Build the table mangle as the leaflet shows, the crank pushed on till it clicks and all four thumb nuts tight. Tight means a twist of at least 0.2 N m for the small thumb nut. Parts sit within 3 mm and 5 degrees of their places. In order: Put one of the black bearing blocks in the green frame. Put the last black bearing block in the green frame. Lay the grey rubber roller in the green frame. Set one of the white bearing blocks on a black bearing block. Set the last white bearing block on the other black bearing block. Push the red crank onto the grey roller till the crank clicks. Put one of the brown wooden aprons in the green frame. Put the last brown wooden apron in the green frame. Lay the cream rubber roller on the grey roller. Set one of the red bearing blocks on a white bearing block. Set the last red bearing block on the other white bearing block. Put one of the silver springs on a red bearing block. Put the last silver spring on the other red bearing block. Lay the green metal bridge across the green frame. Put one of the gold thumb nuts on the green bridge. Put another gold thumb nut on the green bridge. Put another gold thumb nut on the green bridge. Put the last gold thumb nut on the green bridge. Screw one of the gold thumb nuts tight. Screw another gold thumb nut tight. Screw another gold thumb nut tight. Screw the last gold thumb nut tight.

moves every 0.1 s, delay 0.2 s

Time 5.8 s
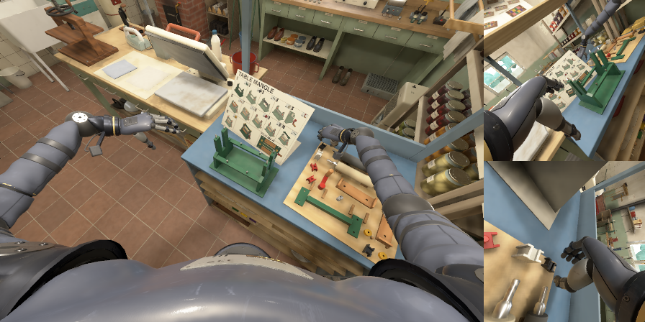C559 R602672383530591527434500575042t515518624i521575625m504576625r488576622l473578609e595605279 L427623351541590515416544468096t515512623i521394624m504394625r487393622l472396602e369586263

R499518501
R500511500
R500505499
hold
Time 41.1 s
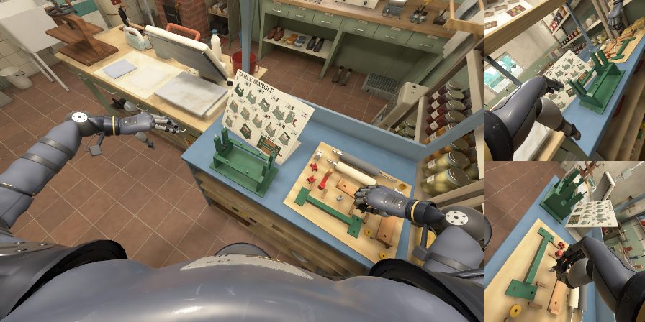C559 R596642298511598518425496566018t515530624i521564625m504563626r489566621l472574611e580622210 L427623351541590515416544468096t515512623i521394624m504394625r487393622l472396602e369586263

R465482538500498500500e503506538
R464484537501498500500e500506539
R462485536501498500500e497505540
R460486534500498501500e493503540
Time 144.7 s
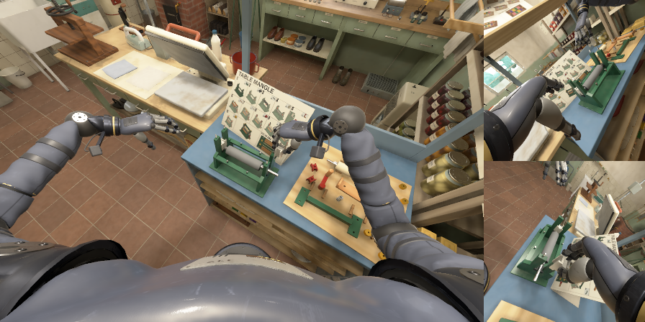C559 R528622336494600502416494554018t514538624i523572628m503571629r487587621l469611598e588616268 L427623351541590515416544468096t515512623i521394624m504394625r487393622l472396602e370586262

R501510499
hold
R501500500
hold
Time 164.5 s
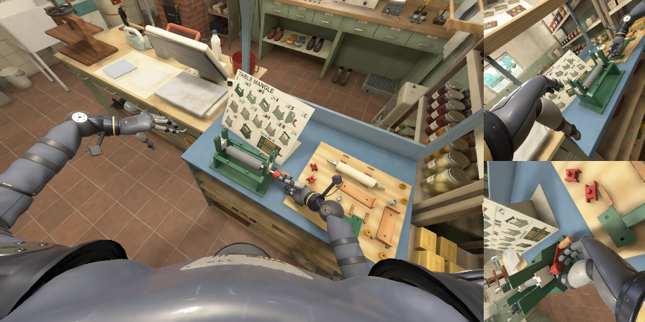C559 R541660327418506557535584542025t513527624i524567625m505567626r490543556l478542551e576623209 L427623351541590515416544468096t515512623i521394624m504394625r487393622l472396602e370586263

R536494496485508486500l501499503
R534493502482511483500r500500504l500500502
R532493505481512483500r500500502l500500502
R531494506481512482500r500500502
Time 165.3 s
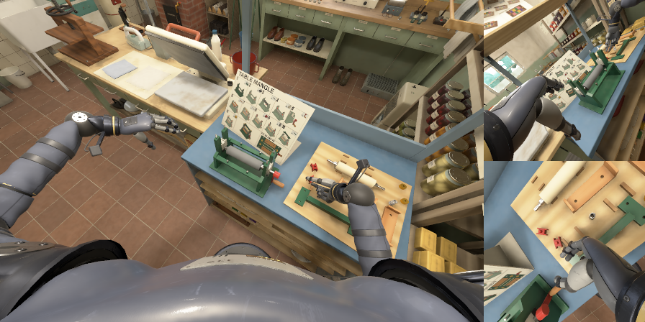C559 R572658325448562559572569491042t514518624i524575625m506576626r490541565l478540558e579625221 L427623351541590515416544468096t515512623i521394624m504394625r487393622l472396602e369586263

R529499508480511482500l501499501e510498548
R529501508480512482500e509495547
R530502509481512482500
R530503509481511482500e498494544
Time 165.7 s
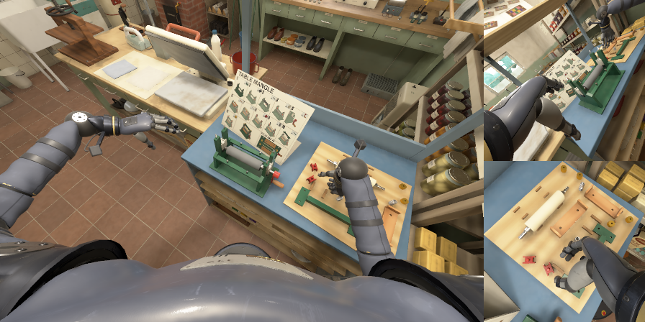C559 R586659327477588542583540461042t514518624i524575625m506576626r490541566l478539559e583625241 L427623351541590515416544468096t515512623i521394624m504394625r487393622l472396602e370586263

R530504509481511482500e472501542
R528506508482511483500e458502541
R523510506483510485500e470496537
R515514504488506490500e486494525
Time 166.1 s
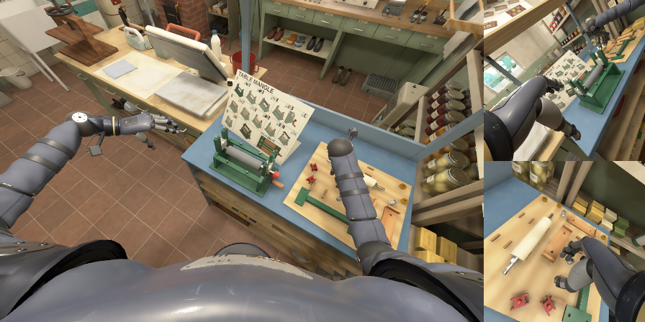C559 R601661330507598516580504440042t514518624i524575625m506576626r490541566l479539560e573624260 L427623351541590515416544468096t515512623i521394624m504394625r487393622l472396602e369586263

R508517502494503495500
R504511500
hold
R499500500501500499500
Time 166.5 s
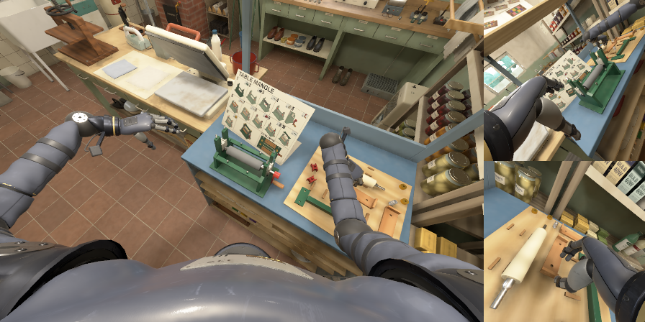C559 R607667330520598499574484434042t514518624i524575625m506576626r490541566l479539560e570622267 L427623351541590515416544468096t515512623i521394624m504394625r487393622l472396602e370586262

hold
hold
R498508501t501504500i500496500m500495499
R497516502t501510500i500495500m500494499
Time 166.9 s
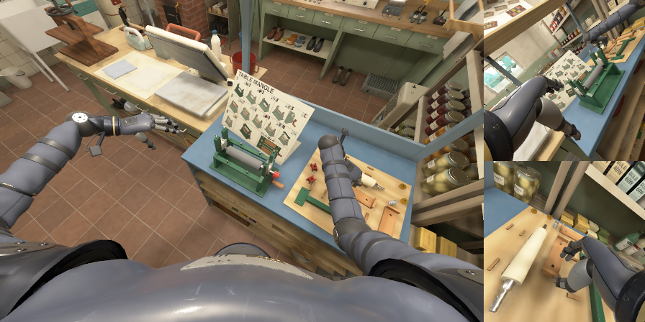C559 R607667330521598500574484434042t514518624i524575625m506576626r490541566l479539560e570622267 L427623351541590515416544468096t515512623i521394624m504394625r487393622l472396602e370586263

R498520502500500501500i500495500
R499520501t500503500i500495500m500496500
R499517500t500502500i500495500m500496500
R499512500m500496500
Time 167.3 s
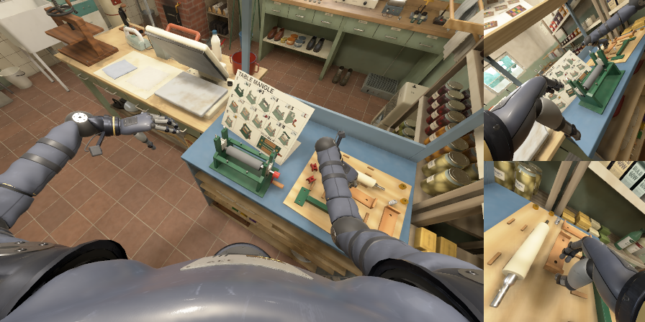C559 R606674331520598500574485434028t515527624i524570625m506570625r490541566l479539560e568622269 L427623351541590515416544468096t515512623i521394624m504394625r487393622l472396602e369586263

Rt500503500i500499500m500499500r500500499
R500501499t500501500i500499500m500499500r500499500
Rt500505499i500497499m500498499r500500499
Rt499500500i500499500m500499500r500499500
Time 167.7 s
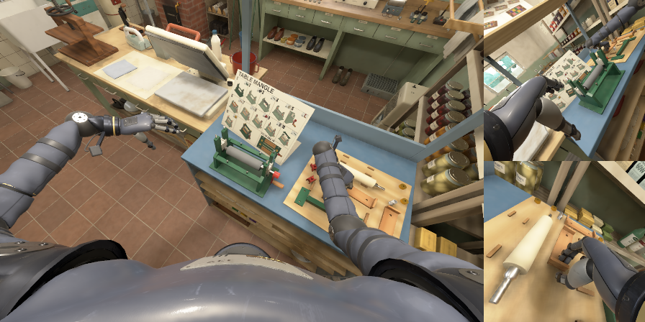C559 R606678331520598500574485434023t515528624i524566625m506566625r490541566l479539560e567622269 L427623351541590515416544468096t515512623i521394624m504394625r487393622l472396602e370586263

Rt500504499i500498499m500498499r500500499l500500499
Rt500502501i500497501m500497501r500500501l500501500
Rl500500501
Rt500502501i500497501m500497501l500500501
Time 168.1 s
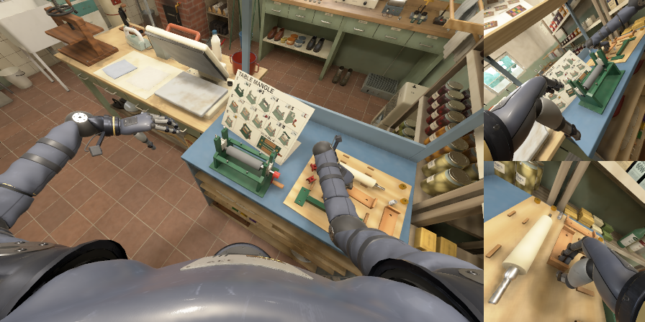C559 R606678331520598500574485434017t515531624i524563625m506564624r490540566l479539559e567622269 L427623351541590515416544468096t515512623i521394624m504394625r487393622l472396602e370586263

Rt500504500i500494500m500495500
Rt500505500i500493500m500495500r500500499
Rt500505500i500493499m500495500
Rt500505500i500493499m500495500
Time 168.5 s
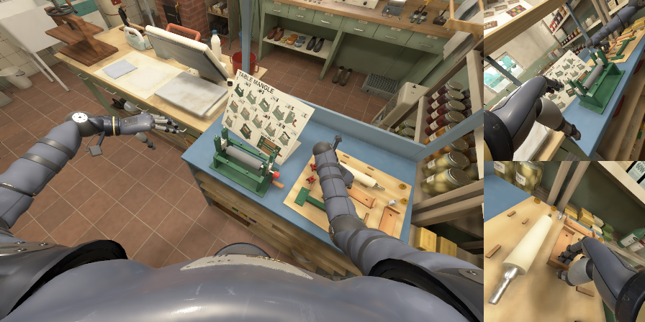C559 R606678331520598500574485434009t515535624i524558626m506559625r490540567l479539560e567622269 L427623351541590515416544468096t515512623i521394624m504394625r487393622l472396602e370586263

R500499500t499500500i500498499m500495500
R500495500t500503499i499497499m500499499
R500488500t501511496i498495498m500497498r500500499l500500499
R501478500t502519493i498492497m500495496r500500497l501500497
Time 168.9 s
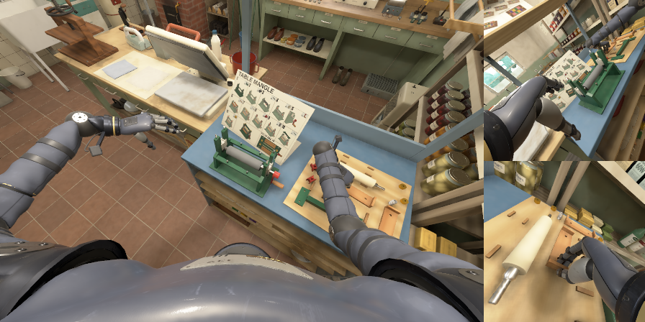C559 R606677331520598500574485434006t515535625i524555626m506555626r490540566l479539560e567622269 L427623351541590515416544468096t515512623i521394624m504394625r487393622l472396602e370586263

R501471500t502521492i498490496m500492496
R500472500i497489496r500500497
R500478500t502518493m499491495r500500497l501500497
R500488500i497489496
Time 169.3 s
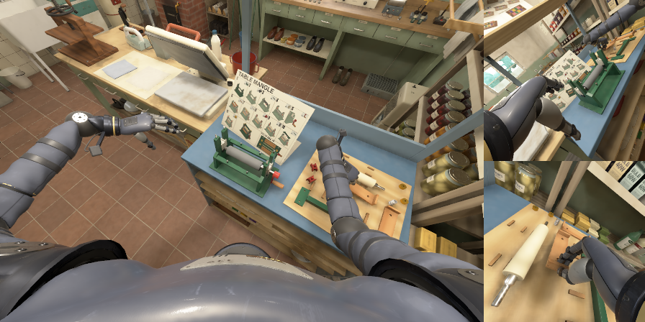C559 R606666331520598501574485434003t515538624i524555626m507557625r490540563l479539557e569622268 L427623351541590515416544468096t515512623i521394624m504394625r487393622l472396602e370586263

Rr500500497
Rr500500497l500500498
hold
R499498500500499500500m500491496r500501497l500500498
